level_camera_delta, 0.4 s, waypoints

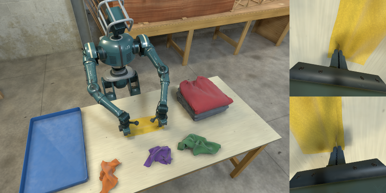R -141 1118 740, -3 100 7, 34 7 -94, 2. L 121 1119 820, -3 100 7, -34 -8 94, 2. Base. Camera 1938, 0 70 71, 100 0 0

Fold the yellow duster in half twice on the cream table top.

R501502497499500500528 L501501497498500499528 B500500500
